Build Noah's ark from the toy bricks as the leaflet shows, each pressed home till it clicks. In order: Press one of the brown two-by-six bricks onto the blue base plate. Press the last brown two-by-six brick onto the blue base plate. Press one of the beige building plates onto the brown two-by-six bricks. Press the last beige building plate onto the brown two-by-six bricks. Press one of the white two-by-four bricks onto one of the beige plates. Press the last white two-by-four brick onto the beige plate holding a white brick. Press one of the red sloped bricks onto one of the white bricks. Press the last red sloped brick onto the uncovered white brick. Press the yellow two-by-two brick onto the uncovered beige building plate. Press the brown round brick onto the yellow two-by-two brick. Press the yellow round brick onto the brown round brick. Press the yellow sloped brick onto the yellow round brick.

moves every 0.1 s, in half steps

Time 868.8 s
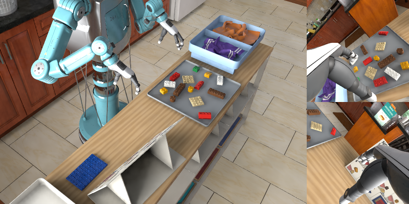C545 R479721499500600500590500457096t515488623i521606624m504606625e391704502 L530722586500600500410500543096t515512623i521394624m504394625e494725644

hold
Rt500498499i500502499
Rt500492497i500509496m500505498
Rt499485492i500518489m500512493
Rt501481487i500521486m500520486
Rt503484487i500515488m500515488
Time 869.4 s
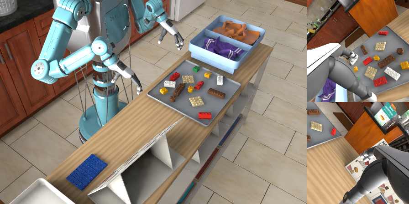C545 R479721499500600500591500457096t515473616i521620616m504618619e391704502 L530722586500600500410500543096t515512623i521394624m504394625e494725644

Rt502490491i500509491m500510492
Rt498495495m500507494
hold
Rt499500499i500500501m500501500
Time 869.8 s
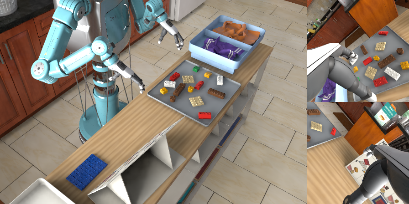C545 R479721499500600500591500458096t515464607i521629607m504630608e391704502 L530722586500600500410500543096t515512623i521394624m504394625e494725644

R510506502500496500500t500506505i500494506m500492507
R526514505500488500500t500512510i500488510m500488510
R544526508500476500500i500486510m500487509
R559536511500462500500t500509506i500486509m500487508
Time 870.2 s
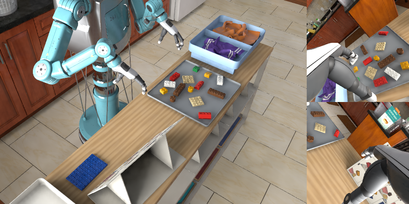C545 R484724500500600500594500466096t515473615i521619616m504619617e395704500 L530722586500600500410500543096t515512623i521394624m504394625e494725644

R575544516500450500500t500506503i500488507m500488507
R589552520500440498500t500505502i500494503m500496503
R591552520500440498500t500504503i500495503m500496503
R583548518500446498500t500505503
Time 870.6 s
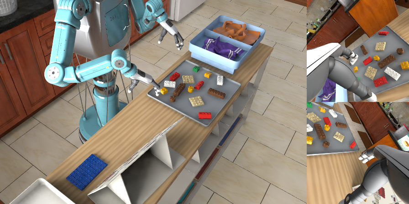C545 R500734504499600500600501504096t515480619i521609623m504610623e408706498 L530722586500600500410500543096t515512623i521394624m504394625e494725644

R565538515500460498500t500505503i500499500m500499500
R547528510502474498500t500505501i500493502m500495501
R526516505500486498500t500502501i500499500m500499500
R510508502500494500500t500504501i500501500m500499500
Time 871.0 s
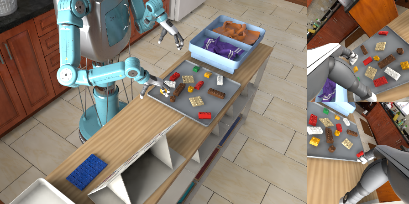C545 R511740506500600500597500526096t515486621i521600626m504606625e419708499 L530722586500600500410500543096t515512623i521394624m504394625e494725644

R502502502500498500500t500501501i500507498m500501500
Rm500501500
hold
B500500501
